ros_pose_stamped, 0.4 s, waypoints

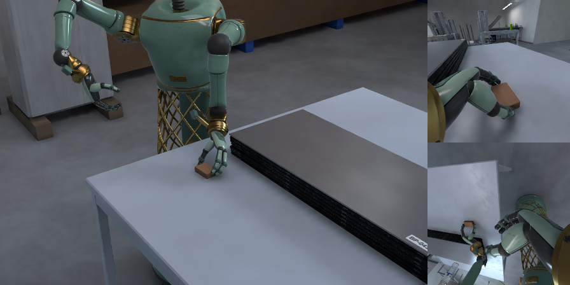R 409 -115 205, 6 99 -12, -6 -11 -99, 40, tips 13 13 105, 18 65 105, 4 66 106. L 463 167 18, 55 -40 -73, -66 -75 -8, 61, tips 12 -4 104, 18 -77 106, 3 -78 105. Camera 1995 542 904, -87 -20 -45, -20 98 -4
right_pose: {position: {x: 0.4094, y: -0.1150, z: 0.2047}, orientation: {x: -0.746, y: 0.042, z: -0.005, w: 0.665}}
right_gripper: {position: 0.0399}
right_thumb: {thumb_x: 0.0128, thumb_y: 0.0131, thumb_z: 0.1048}
right_index: {index_x: 0.0181, index_y: 0.0654, index_z: 0.1053}
right_middle: {middle_x: 0.0037, middle_y: 0.0658, middle_z: 0.1056}
left_pose: {position: {x: 0.4635, y: 0.1670, z: 0.0181}, orientation: {x: 0.866, y: -0.342, z: 0.353, w: 0.091}}
left_gripper: {position: 0.0608}
left_thumb: {thumb_x: 0.0124, thumb_y: -0.0043, thumb_z: 0.1043}
left_index: {index_x: 0.0177, index_y: -0.0771, index_z: 0.1057}
left_middle: {middle_x: 0.0035, middle_y: -0.0782, middle_z: 0.1052}

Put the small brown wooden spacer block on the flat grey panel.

right_pose: {position: {x: 0.4094, y: -0.1148, z: 0.2047}, orientation: {x: -0.746, y: 0.042, z: -0.005, w: 0.665}}
right_gripper: {position: 0.0398}
right_thumb: {thumb_x: 0.0128, thumb_y: 0.0129, thumb_z: 0.1048}
right_index: {index_x: 0.0181, index_y: 0.0646, index_z: 0.1055}
right_middle: {middle_x: 0.0037, middle_y: 0.0659, middle_z: 0.1056}
left_pose: {position: {x: 0.4634, y: 0.1670, z: 0.0181}, orientation: {x: 0.866, y: -0.342, z: 0.353, w: 0.091}}
left_gripper: {position: 0.0418}
left_thumb: {thumb_x: 0.0144, thumb_y: -0.0313, thumb_z: 0.1002}
left_index: {index_x: 0.0178, index_y: -0.0622, index_z: 0.1051}
left_middle: {middle_x: 0.0034, middle_y: -0.0698, middle_z: 0.1043}
